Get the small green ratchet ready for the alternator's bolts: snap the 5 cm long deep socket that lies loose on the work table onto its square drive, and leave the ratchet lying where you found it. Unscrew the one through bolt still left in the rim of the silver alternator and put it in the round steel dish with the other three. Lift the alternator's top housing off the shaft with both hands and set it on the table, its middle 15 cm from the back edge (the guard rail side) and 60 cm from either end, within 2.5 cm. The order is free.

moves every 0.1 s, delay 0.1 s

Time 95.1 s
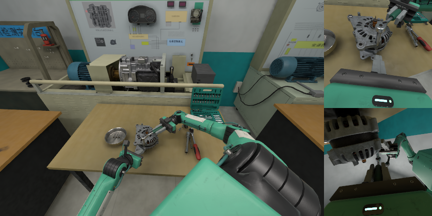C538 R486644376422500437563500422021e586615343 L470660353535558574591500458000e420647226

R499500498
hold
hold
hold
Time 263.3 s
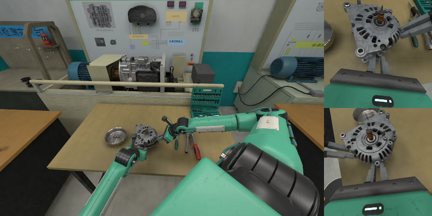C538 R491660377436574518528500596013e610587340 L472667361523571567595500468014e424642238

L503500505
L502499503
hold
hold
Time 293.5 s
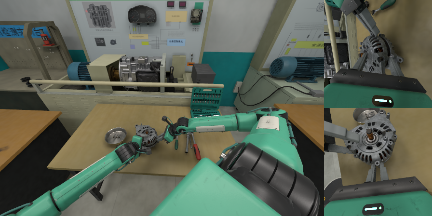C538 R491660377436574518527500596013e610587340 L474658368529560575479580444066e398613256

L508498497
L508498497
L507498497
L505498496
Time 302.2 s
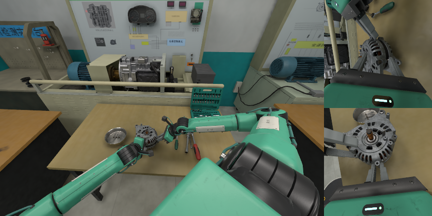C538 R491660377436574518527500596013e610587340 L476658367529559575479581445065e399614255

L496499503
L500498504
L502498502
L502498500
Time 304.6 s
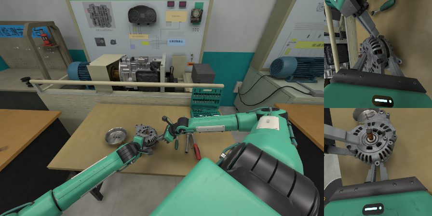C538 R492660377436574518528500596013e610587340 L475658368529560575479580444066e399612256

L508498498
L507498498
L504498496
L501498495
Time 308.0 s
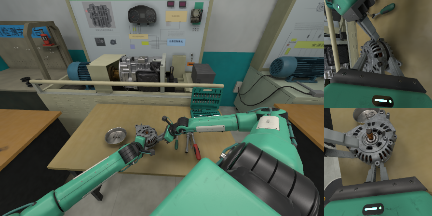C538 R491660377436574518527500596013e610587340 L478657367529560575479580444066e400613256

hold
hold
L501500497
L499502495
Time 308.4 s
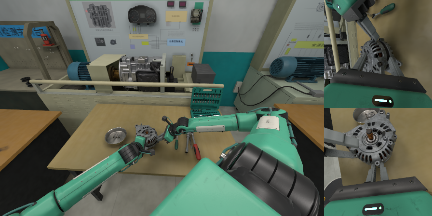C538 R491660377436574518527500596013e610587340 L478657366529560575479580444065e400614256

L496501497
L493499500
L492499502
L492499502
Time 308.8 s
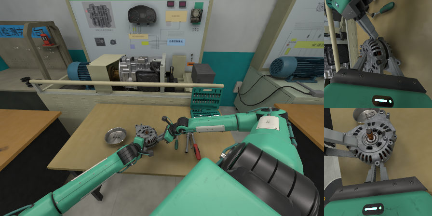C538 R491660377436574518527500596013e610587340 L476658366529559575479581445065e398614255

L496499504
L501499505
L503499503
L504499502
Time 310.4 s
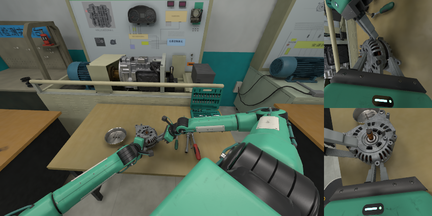C538 R491660377436574518527500596013e610587340 L476658366529559575479581445065e399614255

R501499499 L496499504
L501499505
L503499503
L504499501
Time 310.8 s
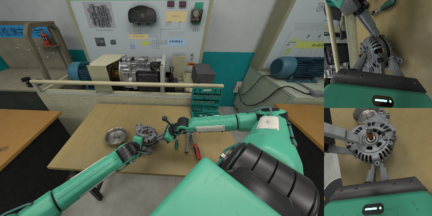C538 R492660377436574518528500596013e610587341 L474658368529560575479580444066e399613256

R500499498 L505499500
L507499500
L509498499
L510498498
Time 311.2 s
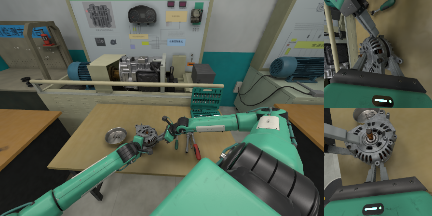C538 R492660377436574518527500596013e611587341 L476658368529560575478580444066e399613257

L510498499
L509498499
L506498496
L502498494
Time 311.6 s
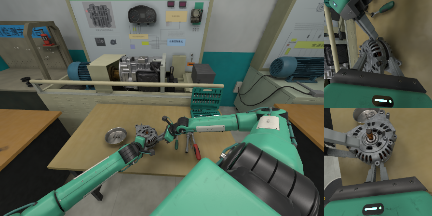C538 R492660377436574518527500596013e611587340 L478658367529560575478580444066e400614256

L497498496
L493498499
L492498501
R501498499 L492499502
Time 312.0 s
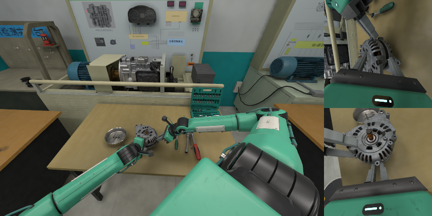C538 R491660377436574518528500596013e610587340 L475658367529559575479581445065e398614255

L497499504
L501499506
L503499504
R500499498 L503499502
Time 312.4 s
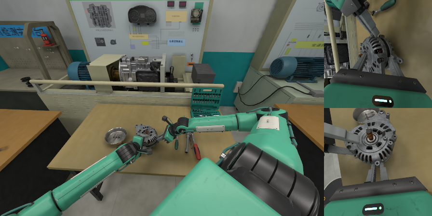C538 R492660377436574518528500596013e610587341 L474658368529560575479580444066e399613256

L505499500
L507499500
L509498499
L510498498
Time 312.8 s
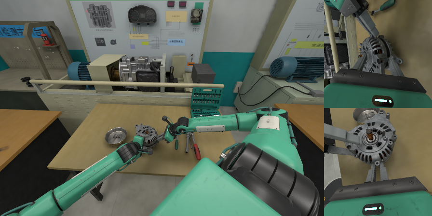C538 R492660377436574518527500596013e611587341 L475658368529560575478580444066e399613257

L510498499
L508498499
L506498496
L502498494
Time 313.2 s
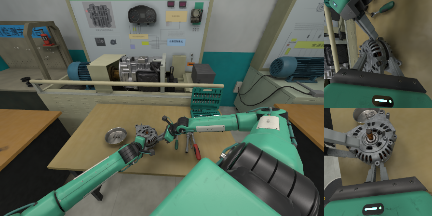C538 R492660377436574518527500596013e611587340 L477658367528560575478580444066e400614256

L497498496e496498498
L493498499
L492498501
L492499502
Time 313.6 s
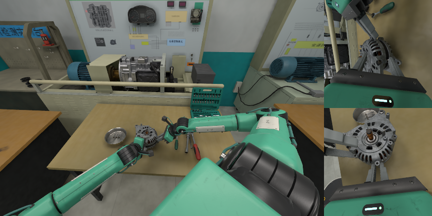C538 R491660377436574518528500596013e610587340 L475658367529559575479581445065e398613255

L495499501
hold
hold
L500499498
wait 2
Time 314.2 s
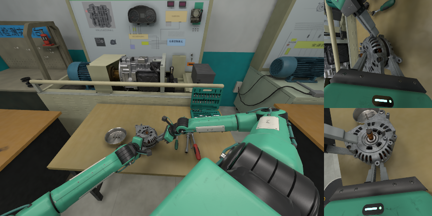C538 R491660377436574518528500596013e610587340 L474658367529559575479581445065e398613255

R500499499500500500514
R500499499500500500513
hold
hold
R502502498
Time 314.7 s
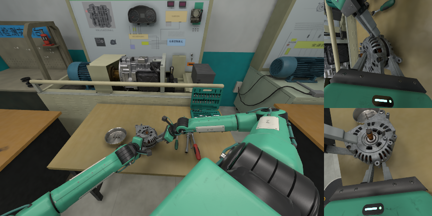C538 R491661377436574518528500596026e610587340 L474658367529559575479581445065e398613255

R505510497
R505516497
R502518498
R499515500
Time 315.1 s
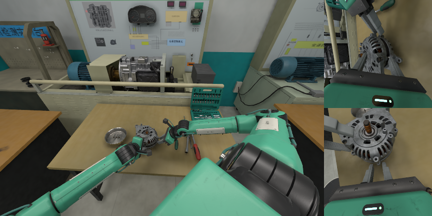C538 R493666376436574518528500596026e610589340 L474658367529559575479581445065e398613255

R496510500
R496504500
R498500499
hold
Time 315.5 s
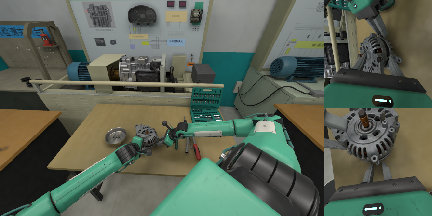C538 R492670377436574518528501596026e609594339 L474658367529559575479581445065e398613255

hold
hold
R499499499500500500474
R498499500
hold
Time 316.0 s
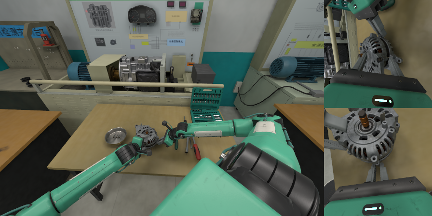C538 R491670377436574518528501596013e609594339 L474658367529559575479581445065e397613255

hold
hold
L501499502
L502499505
L502499503
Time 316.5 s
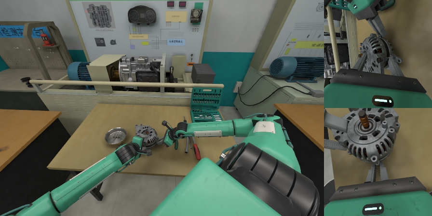C538 R491670377436574518528501596013e608594339 L474658368529559575479581445066e398613256

L502499501
L504499500
L506499499
L508499499
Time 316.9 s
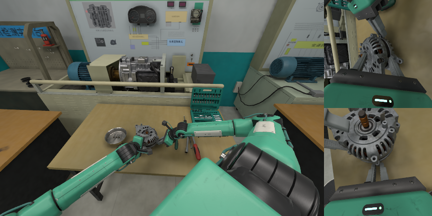C538 R491670377436574518527501596013e608594339 L475658368529560575479580444066e398612257

L509498499
L509498498
L507498498
L504498496
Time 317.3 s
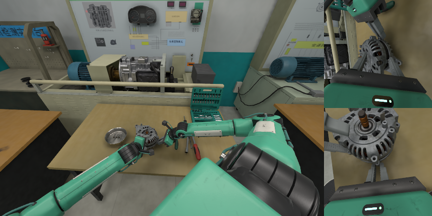C538 R492670377436574518527500596013e609594339 L477658367529560575478580444066e400613257

L501498495
L496498497
L493498500
L492499501
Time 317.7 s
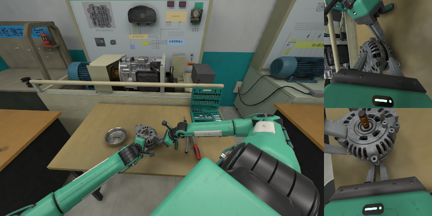C538 R491670377436574518527500596013e608594339 L477658366529559575479581445065e399614255

L492499502
L496499504
L500499505
L502499502
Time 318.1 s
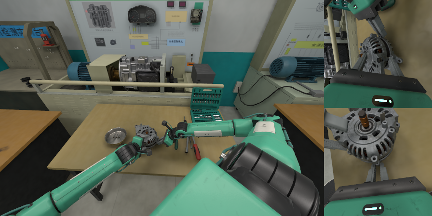C538 R491670377436574518527500596013e608594339 L474658368529559575479581445065e398613256

L503499501
L505499500
L507499499
L508499498
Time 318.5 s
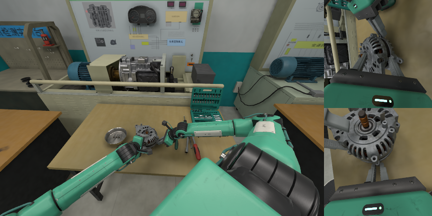C538 R491670377436574518527500596013e608594339 L474658368529560575479580444066e399612257

L509498498
L508498498
L507498498
L504498496
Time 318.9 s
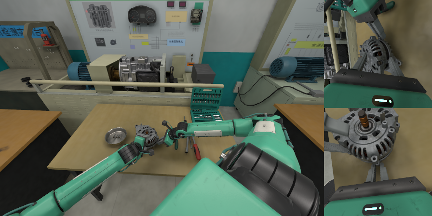C538 R492670377436574518527500596013e608594339 L477658367529560575479580444066e400614256

L501498495
L496499497
L493499500
L492499501
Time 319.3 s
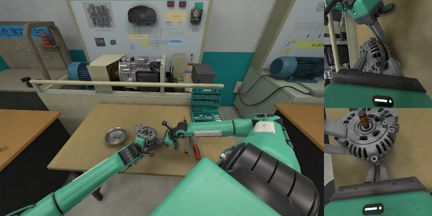C538 R491670377436574518527500596013e608594339 L477658366529559575479581445065e399614255

L492499502
L496499504
L500499505
L502499502
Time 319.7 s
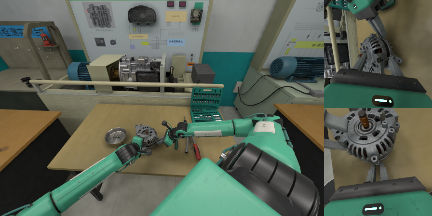C538 R491670377436574518527500596013e608594339 L474658368529559575479581445066e398613256

L503499501
L505499500
L507499499
L508499498
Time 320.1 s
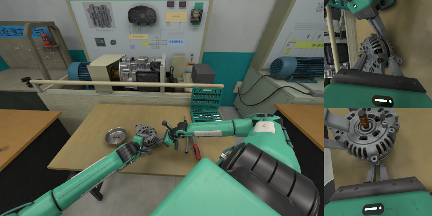C538 R491670377436574518527500596013e608594339 L474658368529560575479580444066e399613256

L509498498
L508498498
L507498498
L504498496
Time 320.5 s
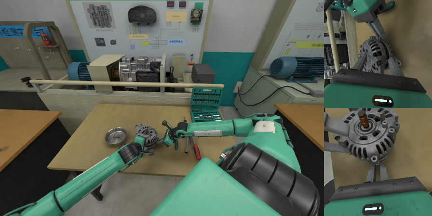C538 R492670377436574518527500596013e608594339 L477658367529560575478580444066e400614256

L501498495
L496499497
L493499500
L492498501
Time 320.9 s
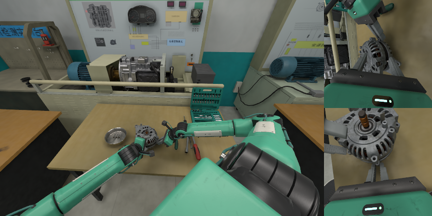C538 R491670377436574518527500596013e608594339 L477658366529559575479581445065e399614255

L493499502
L496499504
L500499505
L502499502
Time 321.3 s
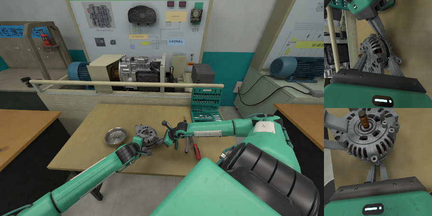C538 R491670377436574518527500596013e608594339 L474658368529559575479581445066e398613255

L503499501
L505499500
L507499499
L508498498
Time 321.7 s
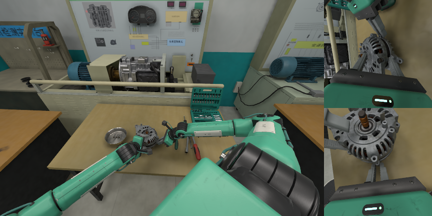C538 R491670377436574518527500596013e608594339 L474658368529560575479580444066e399613256

L509498498
L508498499
L507498498
L504498496
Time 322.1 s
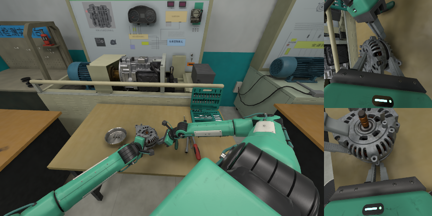C538 R492670377436574518527500596013e608594339 L477658367528560575478580444066e400614256

L501498495
L496499497
L493499499
L492499501
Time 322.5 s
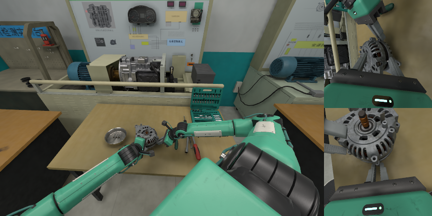C538 R491670377436574518527500596013e608594339 L477658366529559575479581445065e399615255

L492499502
hold
hold
hold
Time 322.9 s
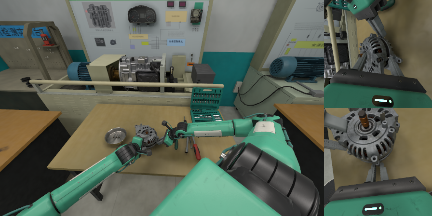C538 R491670377436574518527500596013e608594339 L474658367529559575479581445065e398614255

L501499502e502495505
L502499504
L502499503
L503499501
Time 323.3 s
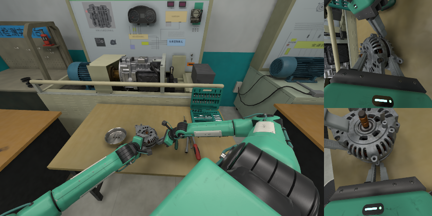C538 R491670377436575518528500596013e608594339 L474658368529559575479580444066e398612256

L504499500
L506499499
L508499498
L509498498
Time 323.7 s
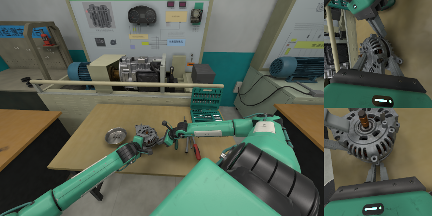C538 R492670377436574518527500596013e609594339 L475658368529560575479580444066e399612257

L509498498
L507498498
L504498496
L501498495
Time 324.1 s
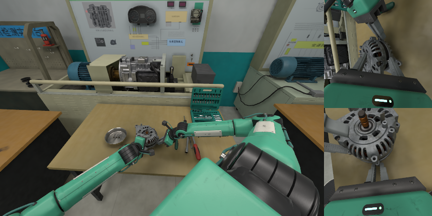C538 R491670377436574518527500596013e608594339 L477658367529560575479580444066e400613257

L496499497
L493499499
L492499501
L492499502
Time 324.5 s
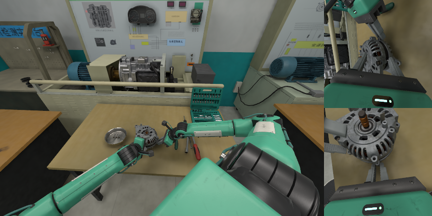C538 R491670377436574518527500596013e608594339 L476658366529559575479581445065e398614255

L496499504
L500499505
L503499502
L503499501
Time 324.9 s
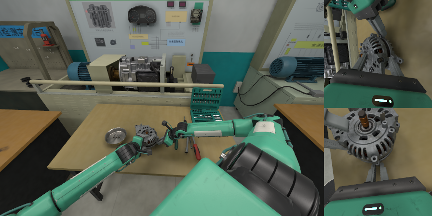C538 R491670377436575518528500596013e608594339 L474658368529560575479580444066e398612256

L505499500
L507499499
L508499498
L509498498
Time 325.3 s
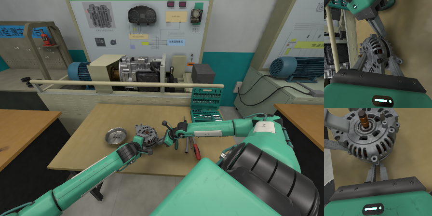C538 R492670377436574518527500596013e609594339 L475658368529560575479580444066e399613257

L508498498
L507498498
L504498496
L501498495
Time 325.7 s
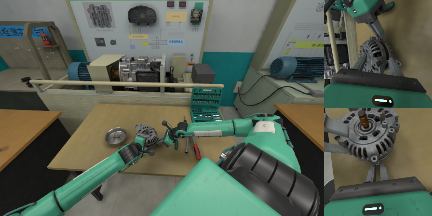C538 R491670377436574518527500596013e608594339 L477658367529560575479580444066e400614256

L496499497
L493499500
L492499501
L493499502
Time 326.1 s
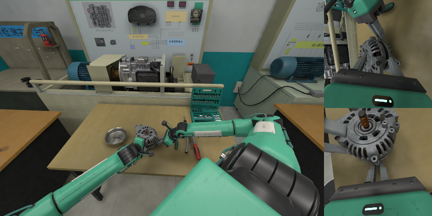C538 R491670377436574518527500596013e608594339 L475658367529559575479581445065e398614255

L496499504
L500499505
L502499502
L503499501
